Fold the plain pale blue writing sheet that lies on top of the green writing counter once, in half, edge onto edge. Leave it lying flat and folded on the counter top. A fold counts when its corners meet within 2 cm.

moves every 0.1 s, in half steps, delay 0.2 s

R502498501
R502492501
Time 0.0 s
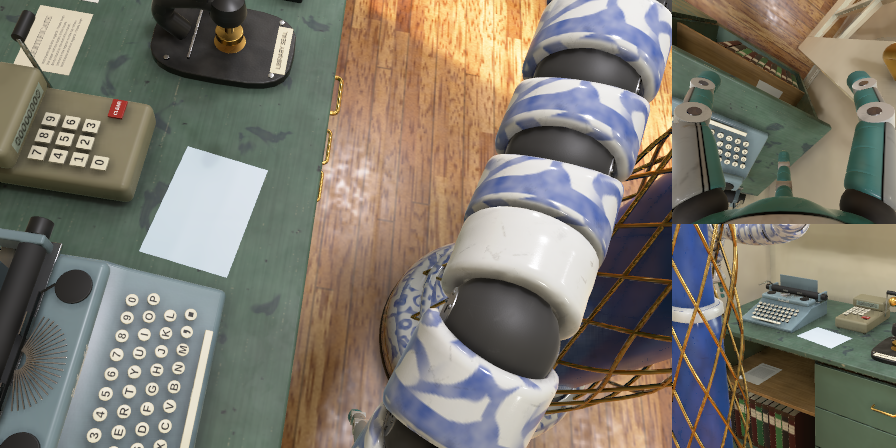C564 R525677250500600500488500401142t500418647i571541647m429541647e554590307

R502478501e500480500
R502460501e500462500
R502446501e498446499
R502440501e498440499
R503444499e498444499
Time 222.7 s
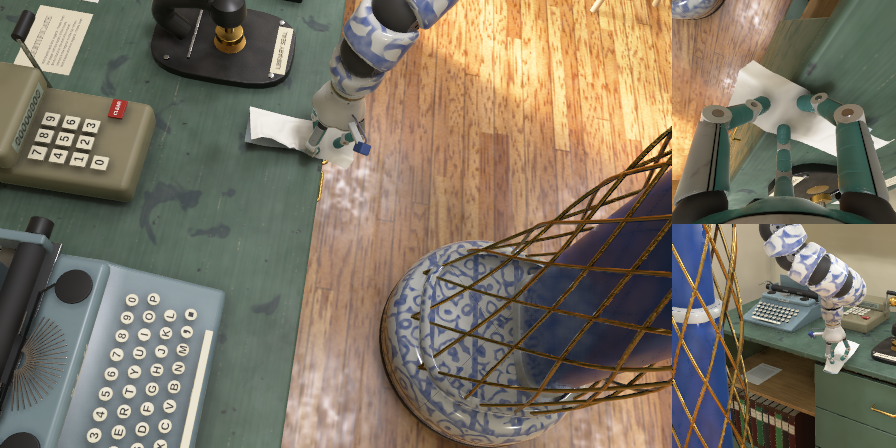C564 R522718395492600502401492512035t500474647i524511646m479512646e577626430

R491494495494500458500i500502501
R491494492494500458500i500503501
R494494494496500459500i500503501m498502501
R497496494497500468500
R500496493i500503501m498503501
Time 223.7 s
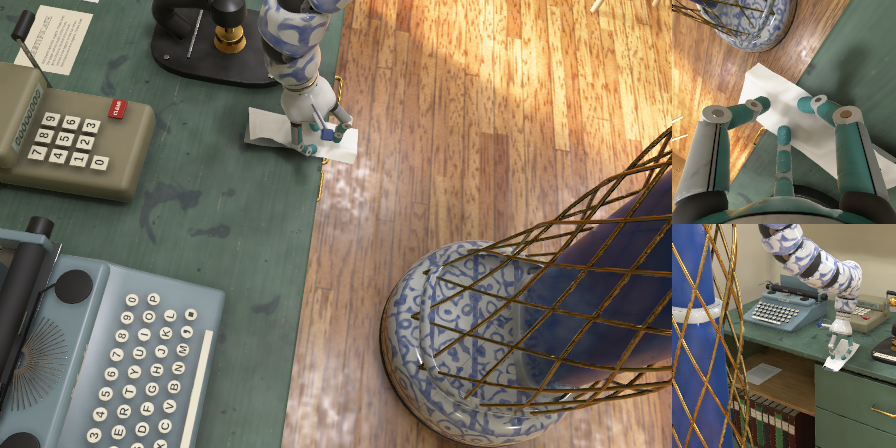C564 R520717394531595497406531512037t500474647i522514647m476515647e556625417

Ri502501500m501500500
R497500498501496503500
R486502497500490507500m501499500
R474504497500480512500i501500500
R464506495500472516500
R457508494500464516500
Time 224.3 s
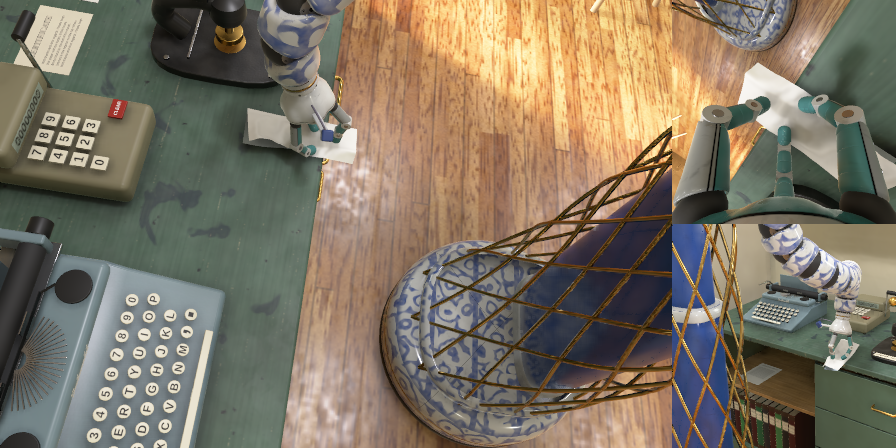C564 R519717394529596498405529509037t500474647i523514646m476514647e556625416

R457508494501460514500
R460508493500458512500m500503501
R466506495500456507500i501504502m500504501
R471506495500456504500m499506502
R472506496500456504500i502506503
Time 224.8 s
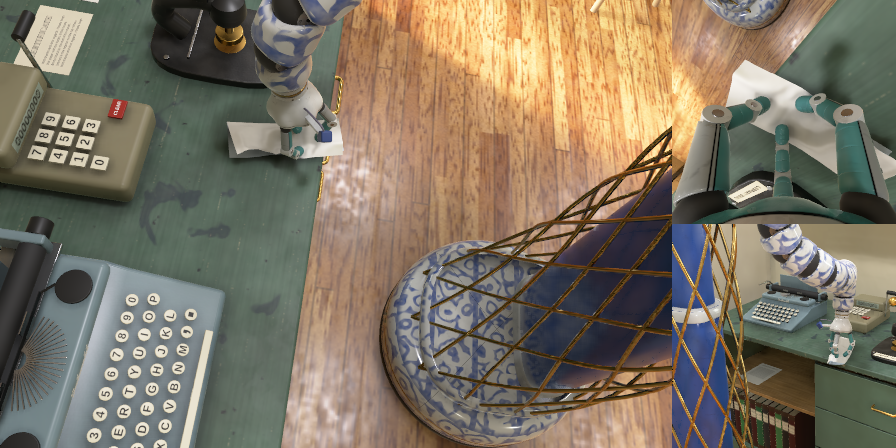C564 R511718393520598503403520485034t500474647i522510645m478509645e554624412

R473506494501456503500i503508503m498507502
R473506494501454503500i503509503m498508503
R473506494499454502500i503510503m497508503
R476504493499454502500i504511503m497509503
R478504494499454502500i504511503m496509503
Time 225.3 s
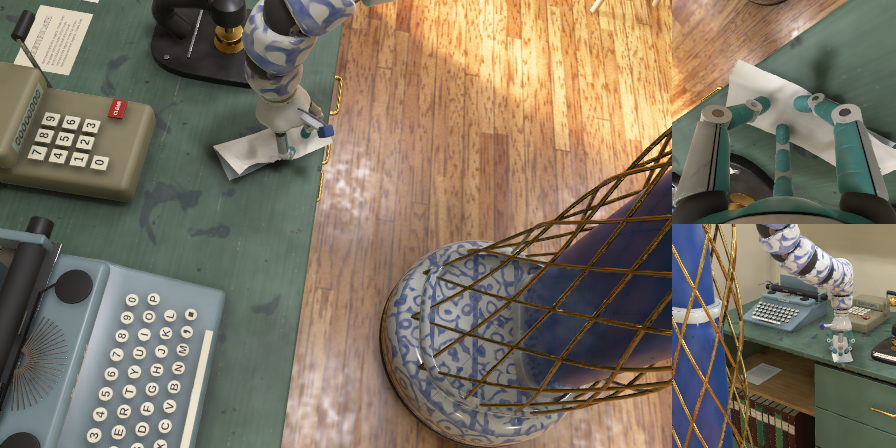C564 R506718393516598509412518457033t500474647i522509645m479510645e552624407

R481504494501456503500i504511503m495509503
R481506494502456501500i504510503
R482506492502456501500m494508502
R483504493500454500500m494507502
R485504494500454500500m494506502
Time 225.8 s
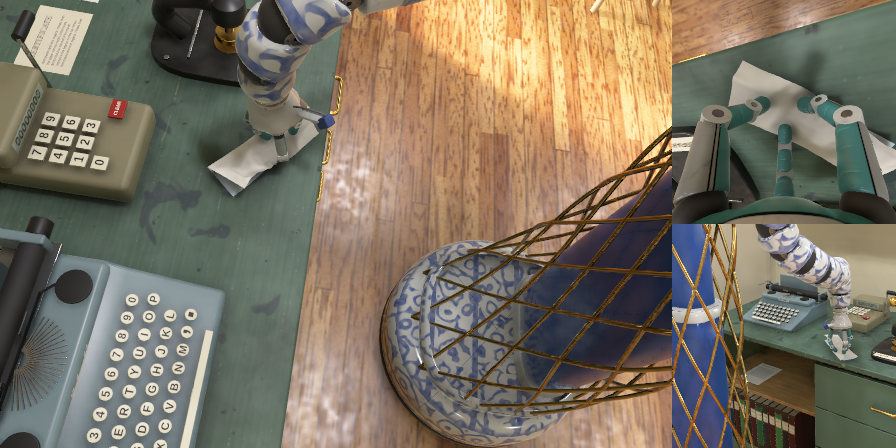C564 R501717392512598512429517432035t500474647i522513646m479514647e551623404

R487504495500454500500i505508502m494505502
R488504493502456501500i505507502m494504502
R488504493502456501500m493503502
R490504494502456501500i505505502m493502502
R490504494502456501500m493501502
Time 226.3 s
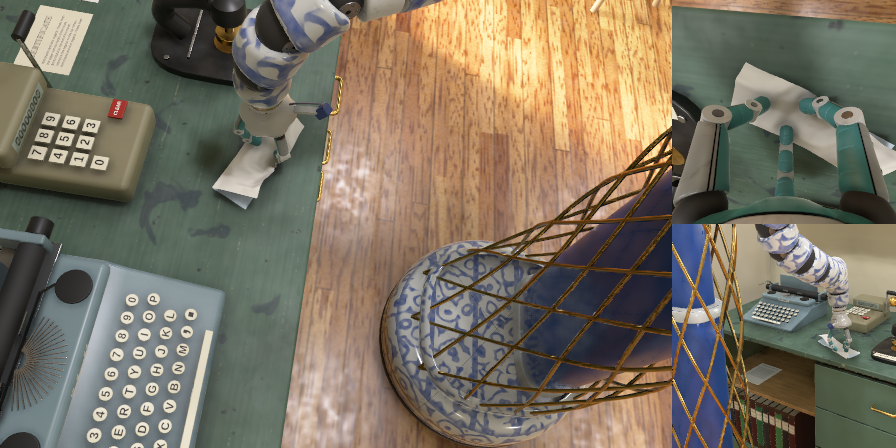C564 R498717392508599515453517413038t500474647i522516647m478516647e551623402

R491504492502454501500i506504502
R491504492502454501500i505503502m494501501
R491504492500454500500m496501501
R491504492500456500500i505502502
R491504492502456501500
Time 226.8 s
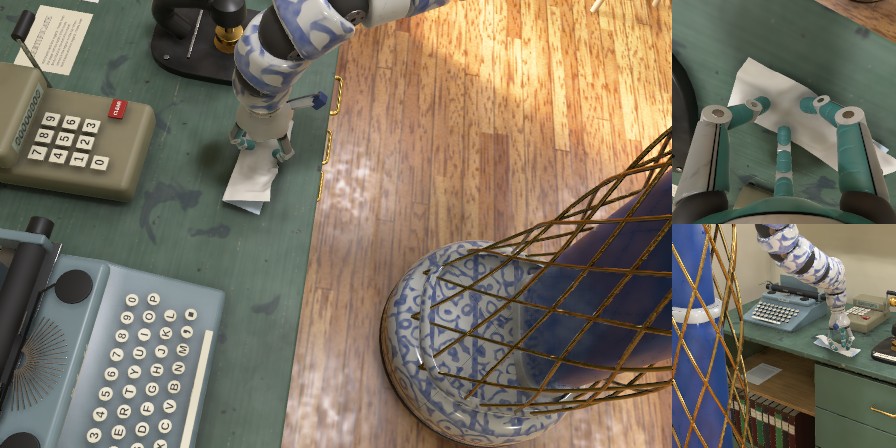C564 R496717390503599517481517403040t500474647i523516647m474514647e552624401

R491502492502456501500i504501501m499502500
R491502492502454501500i503500501
R491502492502454501500m500501500
R491502492502454501500i502499501
R492500493501456503500i502498501m501500500
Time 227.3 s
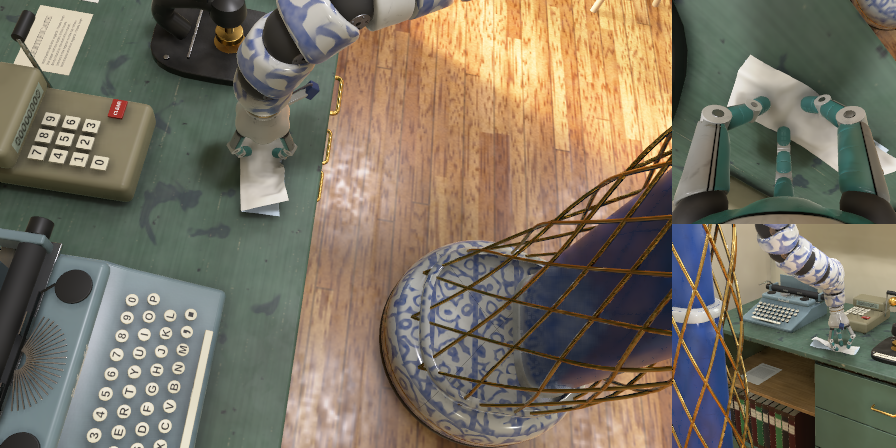C564 R494717389498599517511517402041t500474647i525516647m475515647e552624401

R492500493501460503500i501498501
R496502495501464503500i500498501
R498502496502472501500i499498500m501499500
R500502500502480501500
Ri498498500
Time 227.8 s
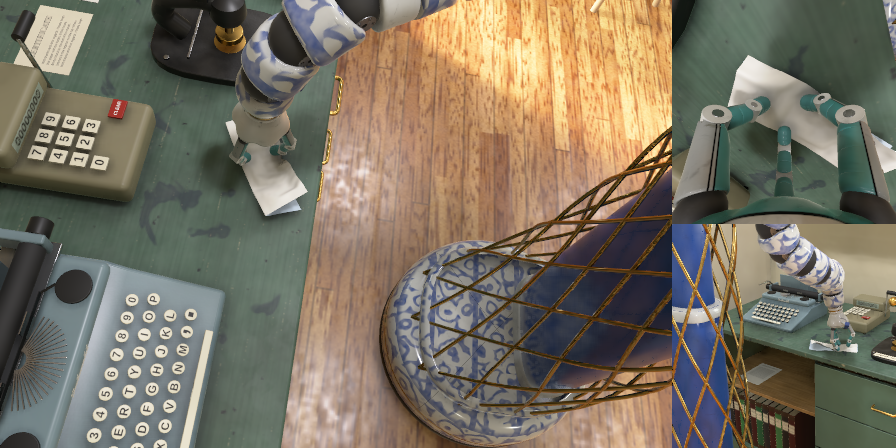C564 R492717388493598516537517409040t500474647i526514648m476515647e554625402

Ri498499500
hold
hold
R501488503498500499500i498500500
R501474503495502497500i498500499m501499499
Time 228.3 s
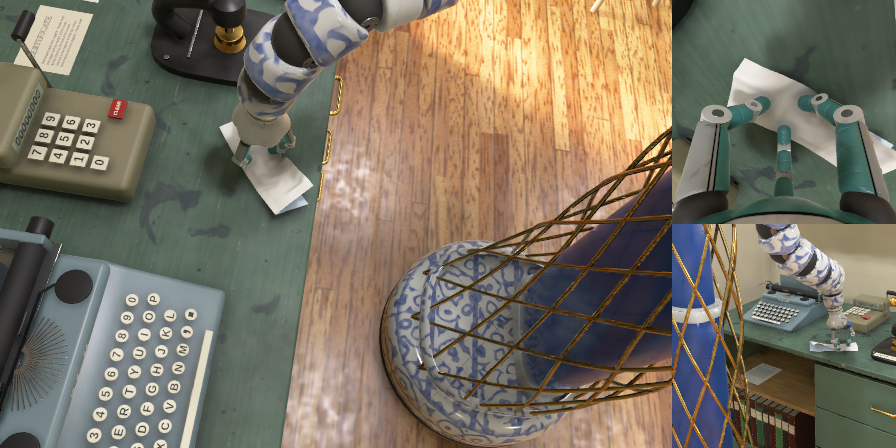C564 R492717388492598516543518412038t500474647i524513647m476514647e554625403

R502454501491502495500i499500499
R505442496487504495500
R507440483485510494500
R511446469483516493500
R516456461483522493500
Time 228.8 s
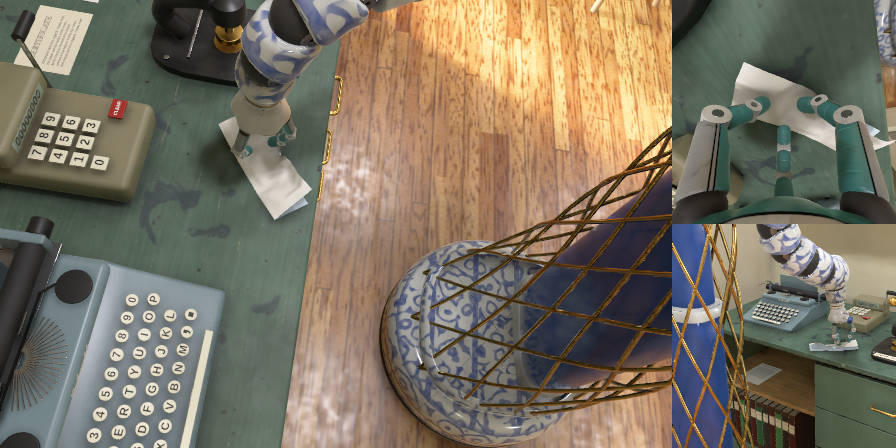C564 R492710388494599511542512410036t500474647i522513646m477513646e554622407

R518466457485524494500m500500501
R517476459489522496500
R513484468492518498500
R509490480495512497500
hold
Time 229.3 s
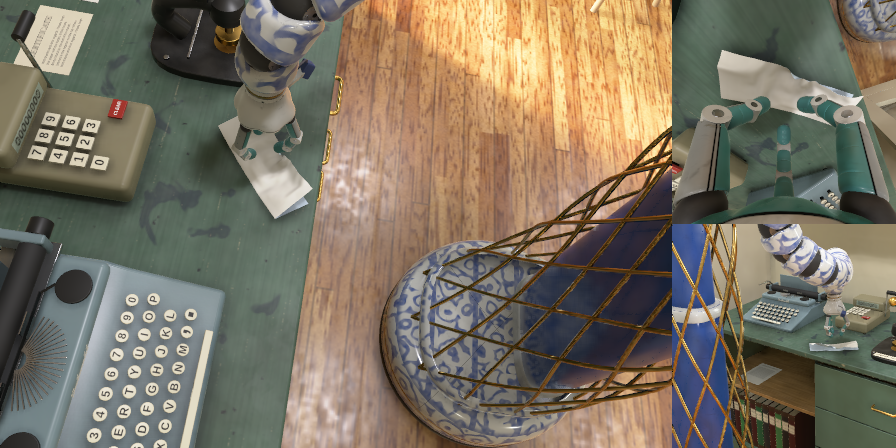C564 R495703380499600502529502404036t500474647i523513646m477513647e553620410

hold
hold
hold
R512498484500512500500
R522498469500524500500
R533498454499536502500
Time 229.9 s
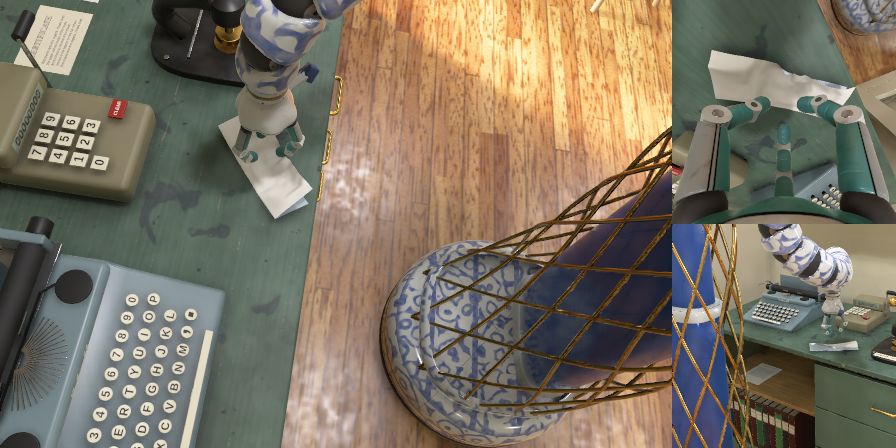C564 R496702379500600500526500403036t500474647i523513646m477513647e553620409

R539498448499544502500e520510486
R536498454500548500500
R529500466498554499500
R520500477498576499500
R510498487498602499500
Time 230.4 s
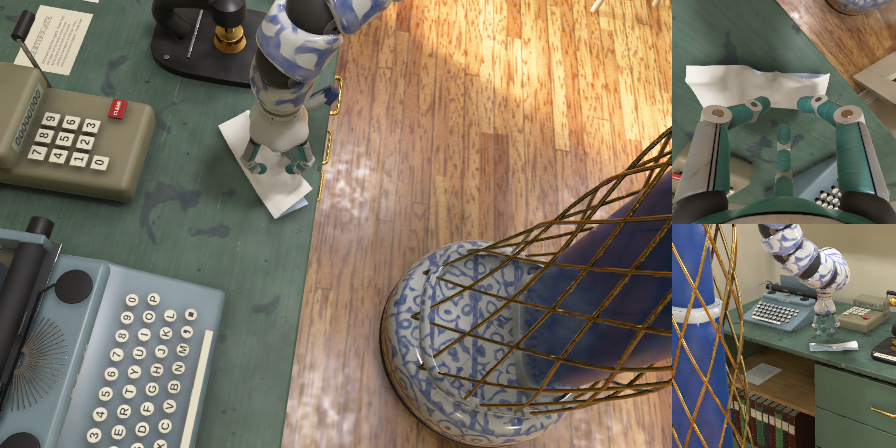C564 R502702371499600500500500400036t500474647i523513646m477513647e557622407

R504498493500622500500
R503498495500634500500
R504500498500640500500
R502500501500644500500e512522479
R501500498498644499500
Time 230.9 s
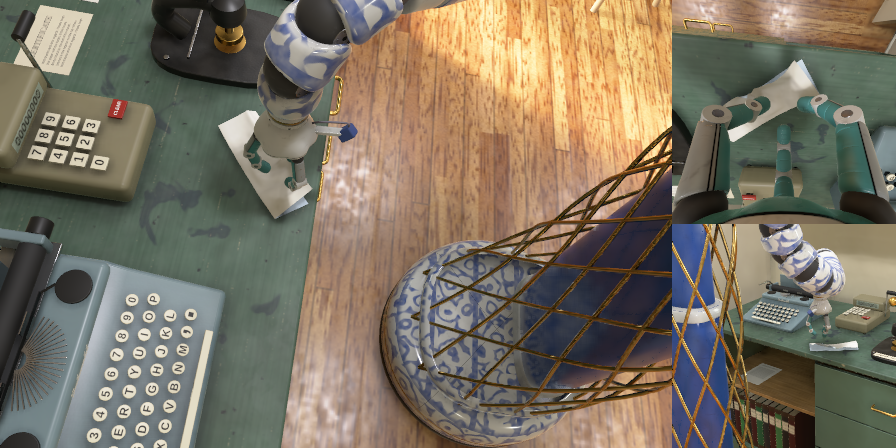C564 R503702368499600500440500420036t500474647i523513646m477513647e559625404

R499498497498638499500
R499496497500604500500
R499496497500562500500
hold
R501498498
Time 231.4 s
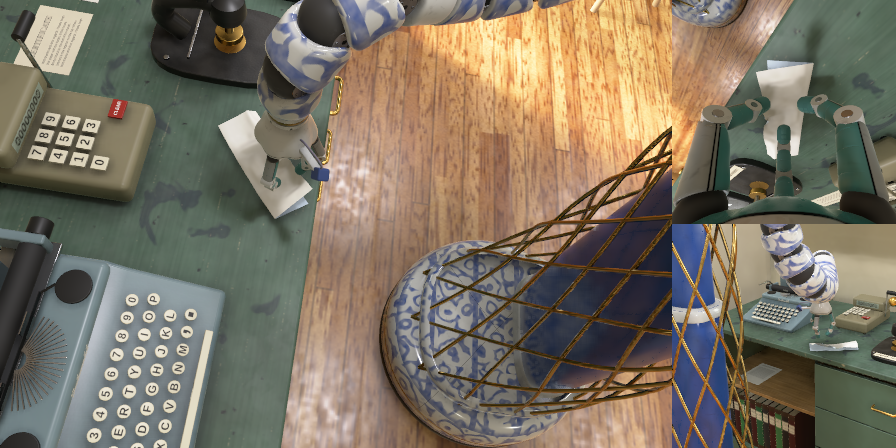C564 R503702369500600500400500505036t500474647i523513646m477513647e562630399

hold
hold
R502498497500508500500
R504498498500516500500
R506500497501528498500
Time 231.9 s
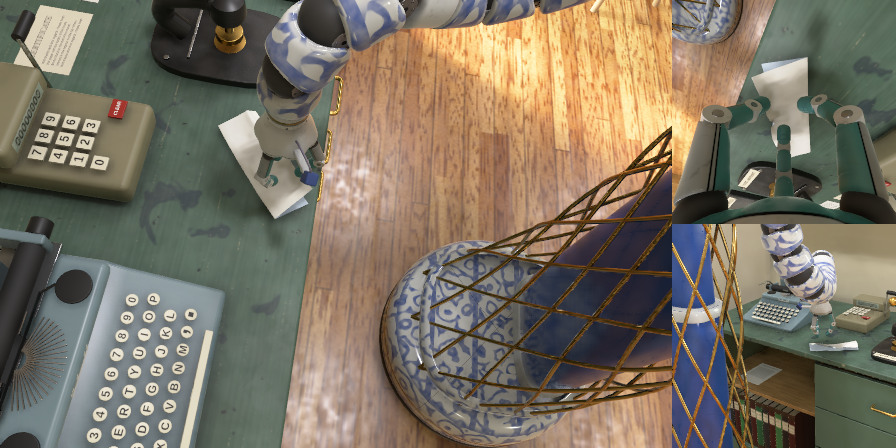C564 R503702369500600500401500512036t500474647i523513646m477513647e562630398

R508502498501536498500
R509502496499542497500
R507504495499544497500
R506504497499546497500
R506506497498546496500
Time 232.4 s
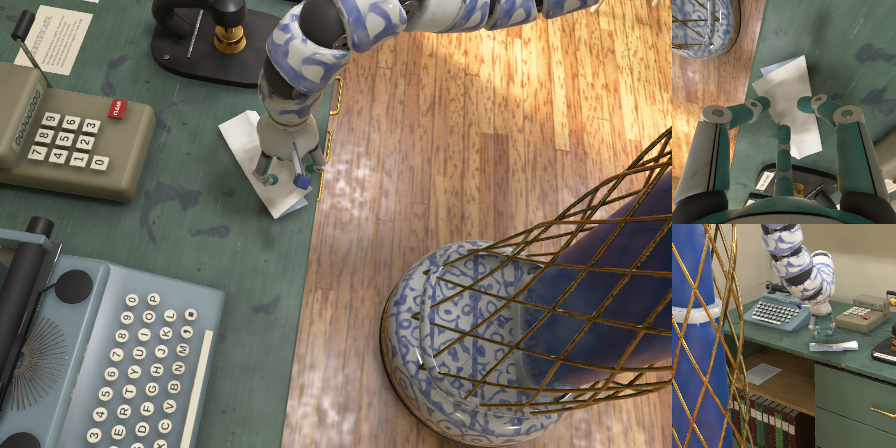C564 R505703368501600500406501533036t500474647i523513646m477513647e563632396

R506508497496544495500
R506512497497544494500
R504514498497544494500
R503518495495544493500e498508496
R501524498494542494500
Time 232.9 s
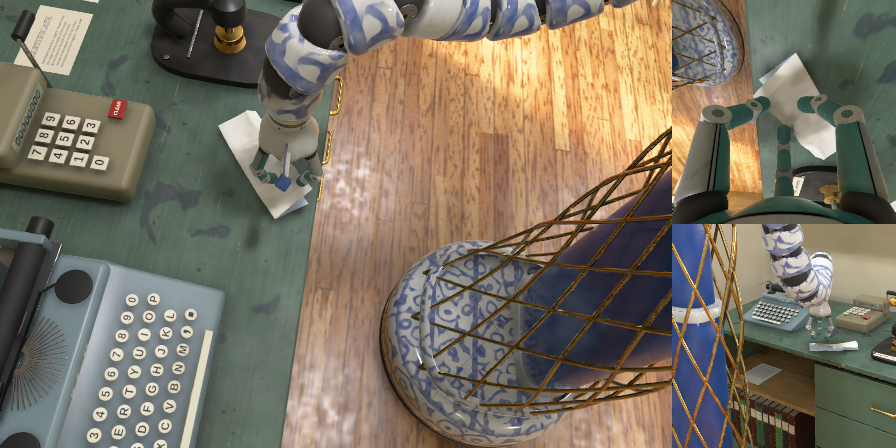C564 R506704368504600497420505560036t500474647i523513646m477513647e564633394

R501532498492540493500
R501538498492534493500
R501542498493526496500
R501542498495516497500
R503538499
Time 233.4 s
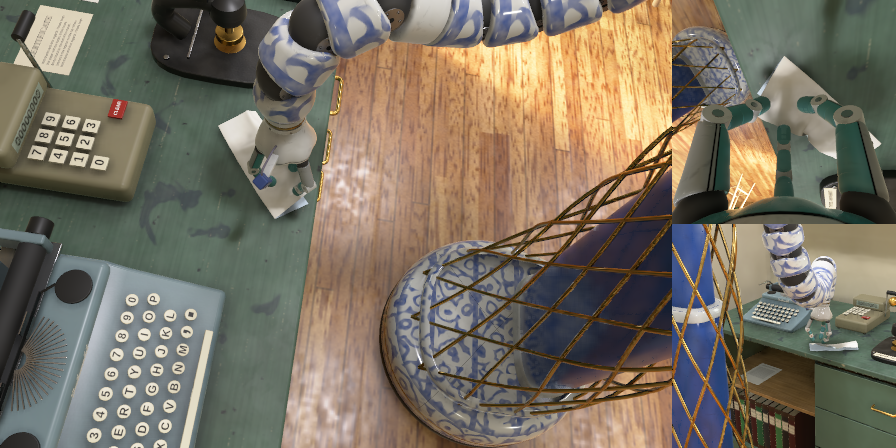C564 R505710368508599491440512579036t500474647i523513646m477513647e563636393

R503530499
R503522499500502500500
R501514498
hold
hold
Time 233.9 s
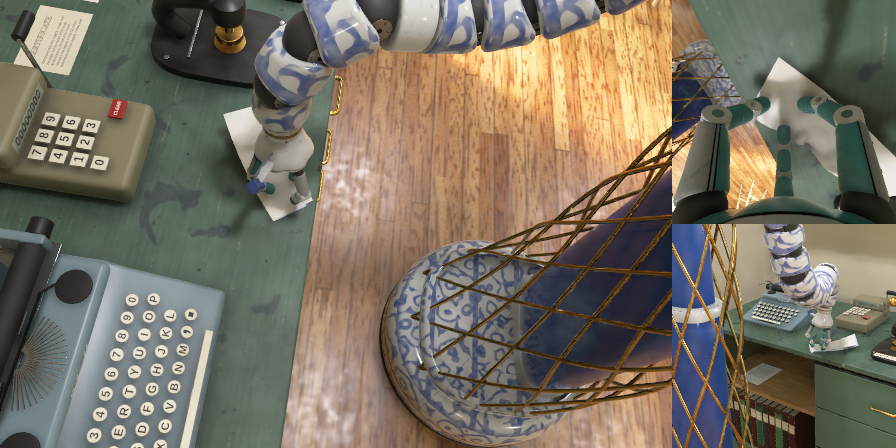C564 R505717368508599489444514582036t500474647i523513646m477513647e562637393

hold
Rm500501500
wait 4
Rm499501500
hold
R504500498500498500500m499502500
R507500500500492500500
R512500500500484500500i501501501
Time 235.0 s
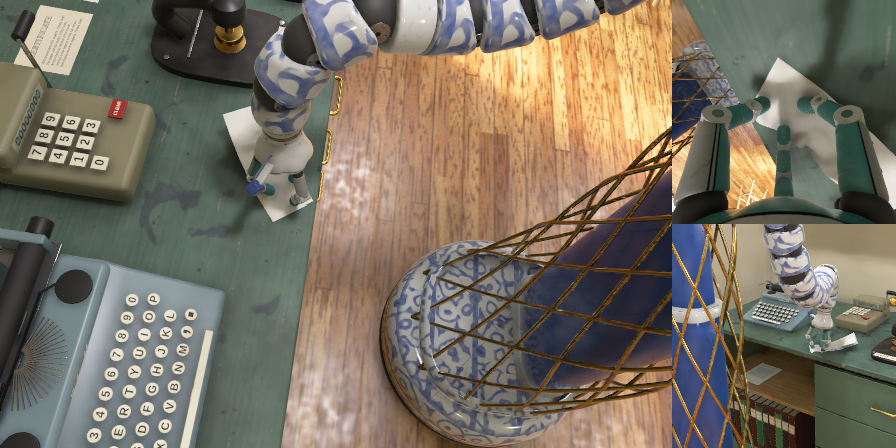C564 R505718368508599489444514582036t500474647i522513646m477513646e562638393

R516502500500476500500
R518502501500470500500
R520502502500466500500m500499500
R520502502500464500500
R521502503500464500500
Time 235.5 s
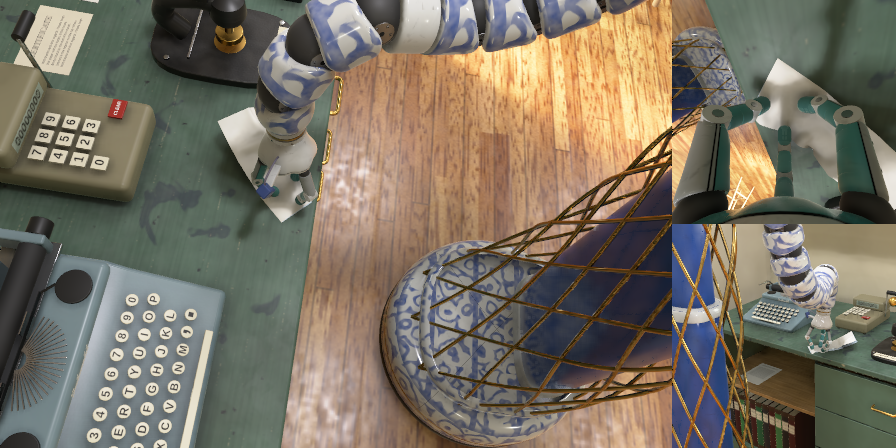C564 R508717368509599490432514572037t500474647i523513647m477514646e564638394

R521502503500464500500
R521502503500464500500
R520502502501464498500
R519502504501464498500i501500500
R519500504501464498500
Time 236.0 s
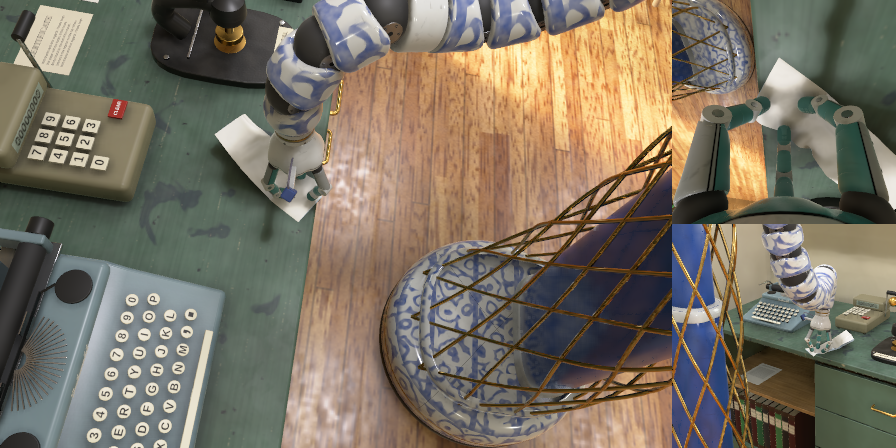C564 R512718369511599493416513553037t500474647i523514647m477513646e565638395

R519500504502464501500
R519500504502464501500i501500501
R519500504501464503500
R518500505501466503500
R518500505502468504500
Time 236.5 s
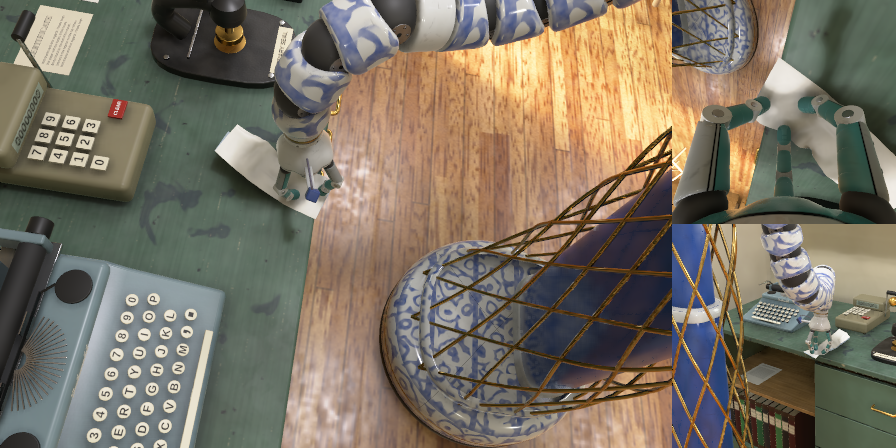C564 R515718370512599496407513534037t500474647i523514646m477513646e567638397

R516500504502472504500
R514500503501476503500
R511502501502484501500i501499500
R506502501500490500500
R504500500
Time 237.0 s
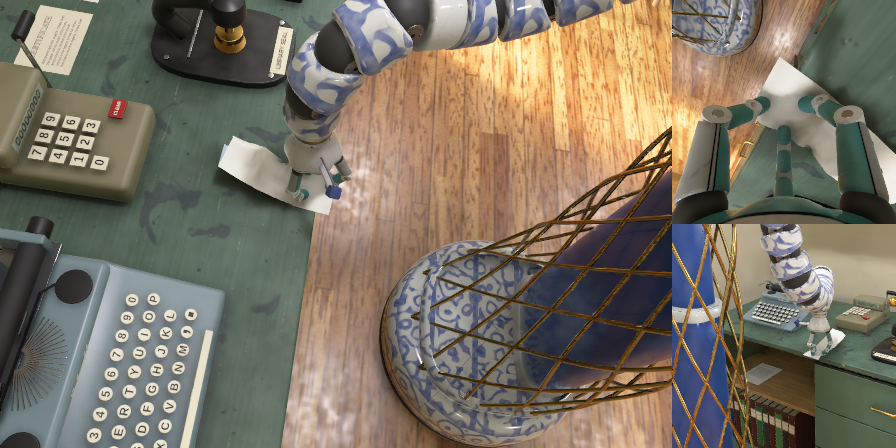C564 R518718372510599499401510514037t500474647i523514647m477513646e570638399

R503500499
hold
hold
R504502498504500514500
R508504498506500526500
R511506497504500537500
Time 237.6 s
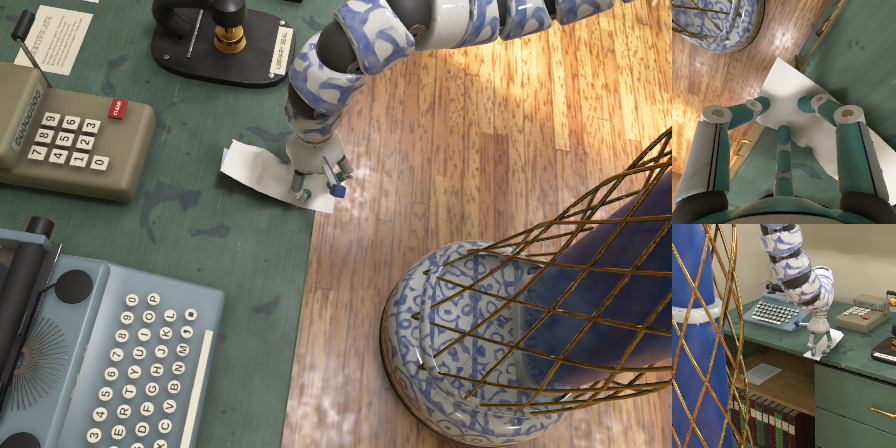C564 R518718372510599499401510512037t500474647i523513646m477513646e571638399

R511506497504500541500i501501501
R511508497506500542500i501501501
R510508499505500544500
R510510499505500544500
R508510498505500544500
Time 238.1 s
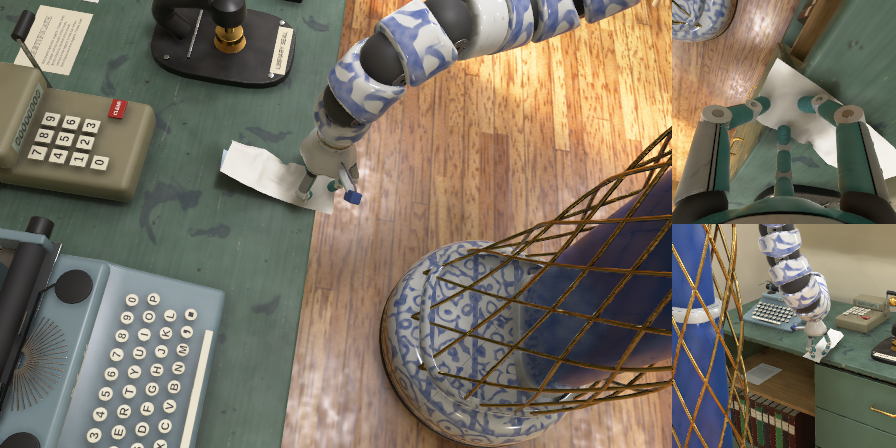C564 R519718372486599502402486512036t500474647i523513646m477513646e588642403

R508510498507500543500
R510510499507500541500
R505508499505500531500
hold
Rm499500501
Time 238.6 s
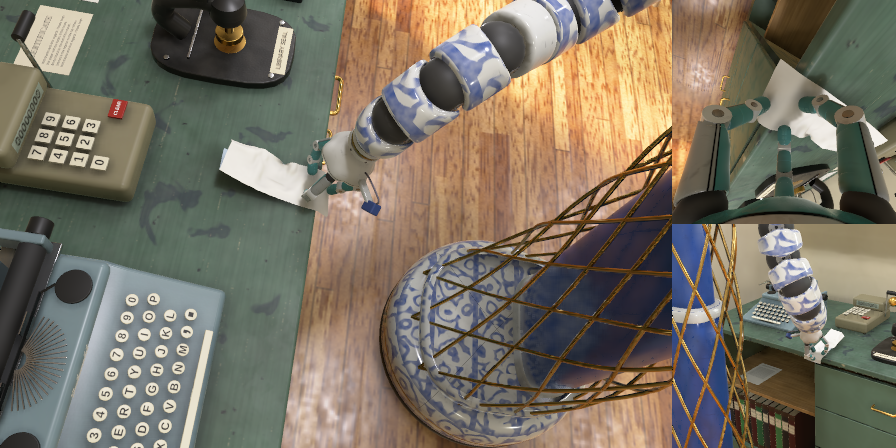C564 R520719371460592505409460511037t500474647i523514646m477513646e601646406

R499504497501500503500
Ri500498501e496498507
hold
hold
hold
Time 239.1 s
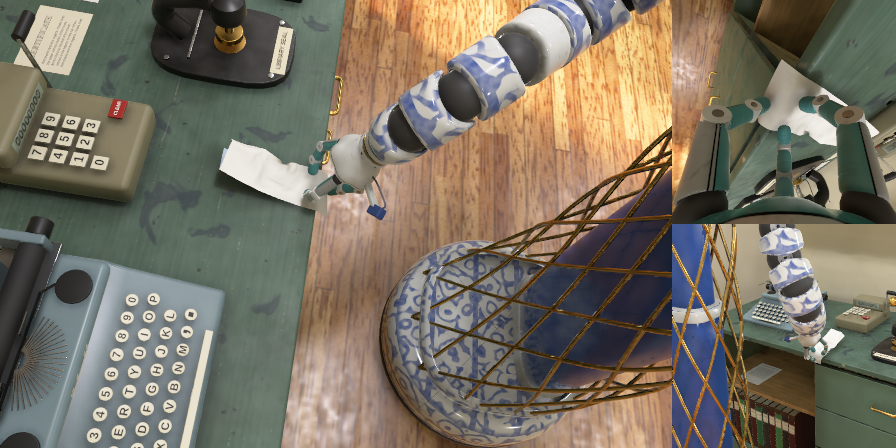C564 R520720372453588506413453510037t500474647i523515647m477514647e605647407

R497502501498500487500i501497500m500499500
R496500500497500473500
R493498500496500463500
R491498500496500459500
R493498500496500459500i501497500
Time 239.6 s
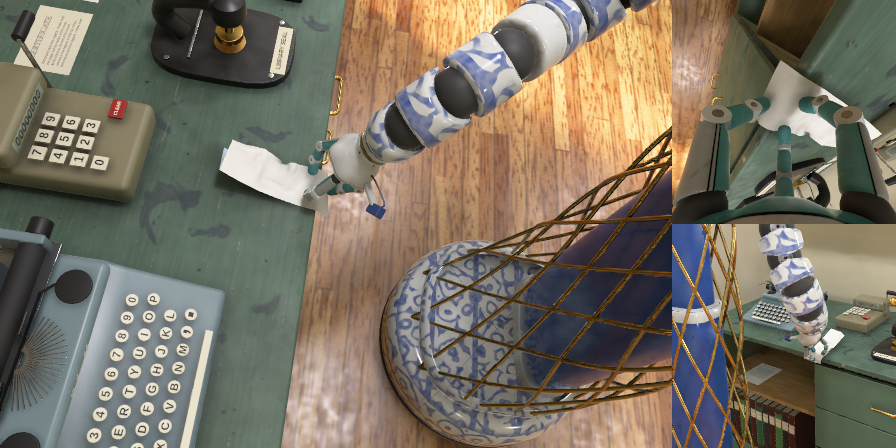C564 R520719372459591505409459511037t500474647i523514647m477514647e600645407

R491496500495500456500
R493496500495500456500
R494496499495500456500i501497500
R492496498495500456500
R492496498495500456500m499500501
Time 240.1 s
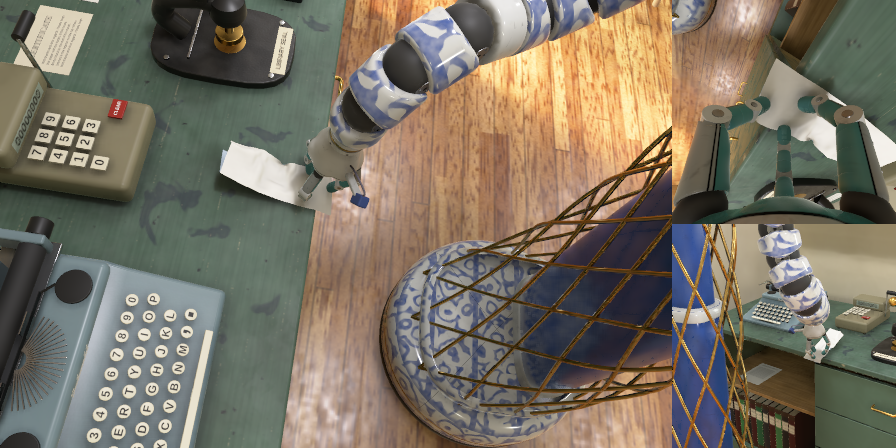C564 R519718372486599502402486512036t500474647i523513646m478513646e584641403

R491496500494500458500
R491494500494500458500i500500501
R491494500496500459500i500501501m498501501
R492494498496500459500i500502501
R495496497497500468500i500503501m498502501
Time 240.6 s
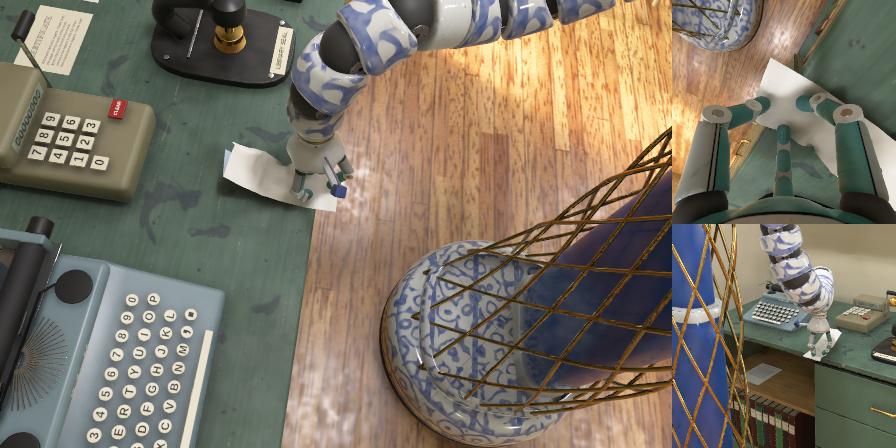C564 R518718372515599498402515512035t500474647i523510646m478511646e565637398

R498496496
Ri501504501m498503501
Rm498503501
hold
Ri502503501
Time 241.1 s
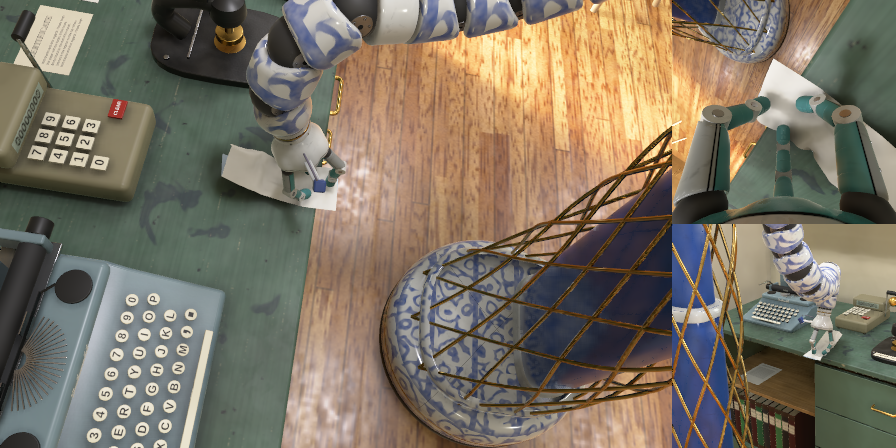C564 R517717372531595497406531511036t500474647i522512647m477513647e556634395

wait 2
R501488498500500504500i502502500
R501476498500500507500
R501462498502498513500m500500499e525492526
R501454498502496517500i500499500e526486535
R492450498502488520500i499499500m501499500e521476540
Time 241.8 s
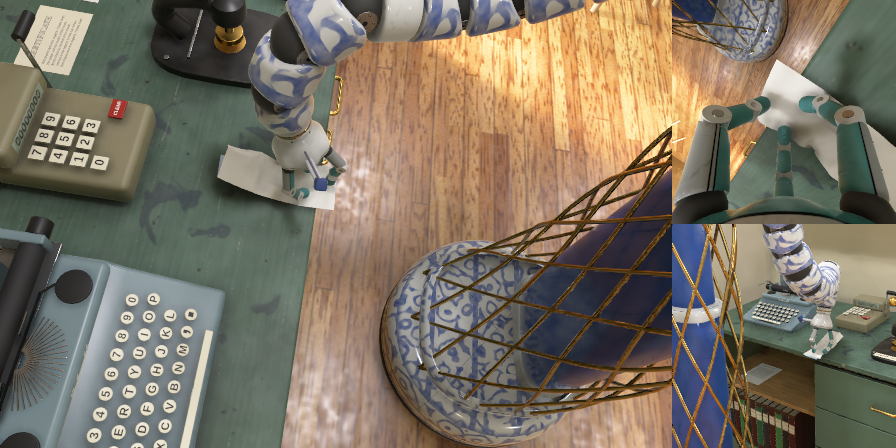C564 R517714372528596497405528511039t500474647i524515647m476514647e558633397

R485456498501478522500m501499500e511472536
R475468500502470520500i499499500e498468531
R467478497501466519500e488466525
R463488497500466516500
R462492499498468512500
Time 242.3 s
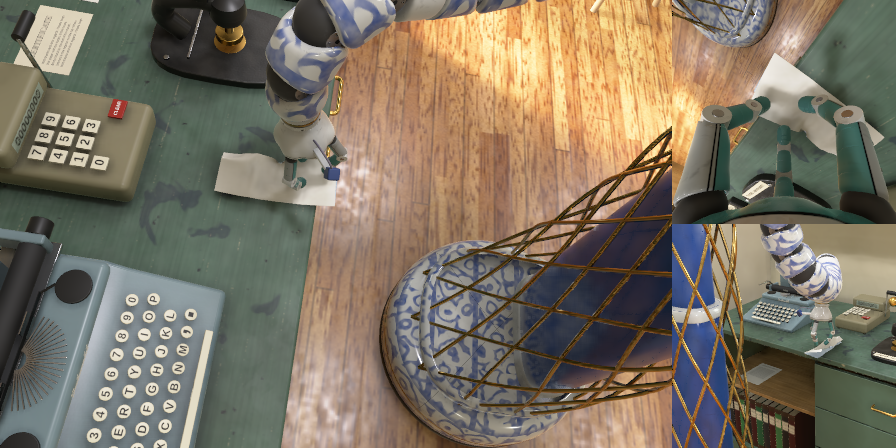C564 R513707372514599501401514498037t500474647i523514647m477513647e560628404

R468496500500472509500
R476498498500478504500
R484500500
hold
hold
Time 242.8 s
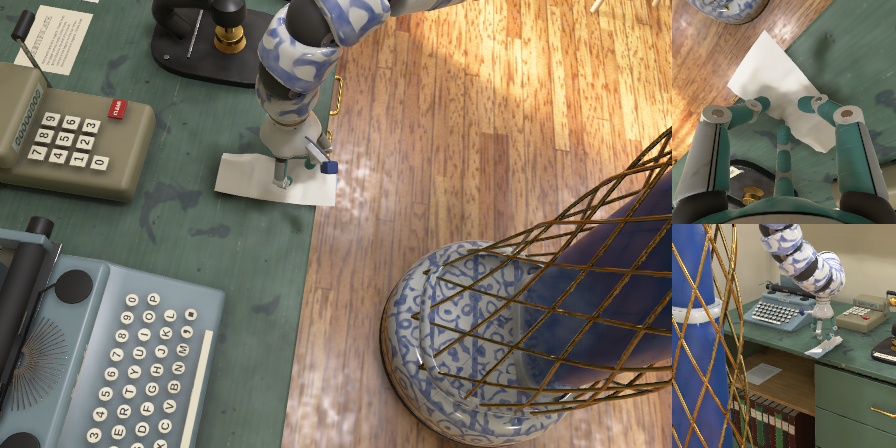C564 R507706372509600502402509480037t500474647i523513647m477513647e557625404

hold
hold
R501508498501500498500
R501520498500500496500
R503532499501500494500
R502540501501500494500
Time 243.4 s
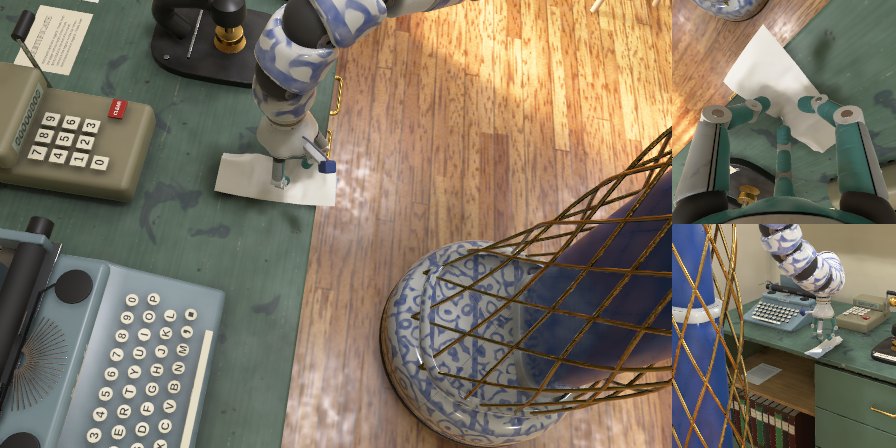C564 R506707373510600503403510479037t500474647i523513647m477513647e556626403

R503542499501500494500
R503542499
R504536500
R503526499
R503516499
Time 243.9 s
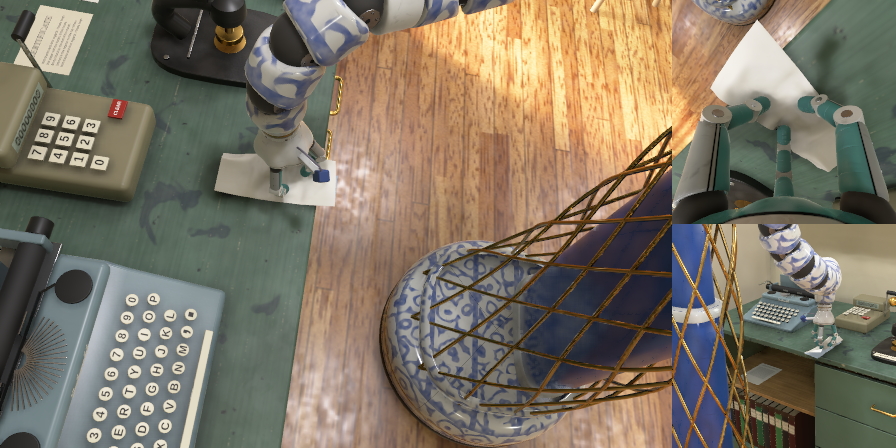C564 R506715373514599503403514479037t500474647i523513647m477513647e554628399

hold
hold
hold
hold
hold
hold
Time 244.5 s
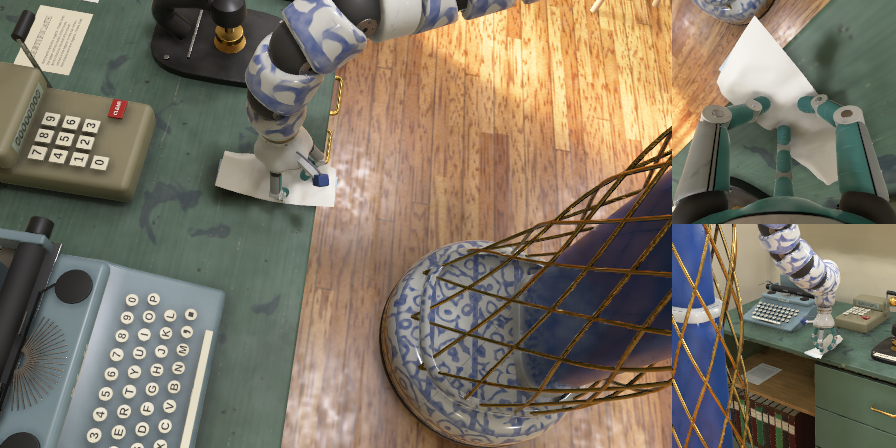C564 R506717373513599503403514479037t500474647i523513647m477513647e554629398

R505502499
R511502497502506501500
R520502498501514503500
R530502496501522503500i501500500
R537500496499528502500
R538500494499530502500
R538498494498532503500
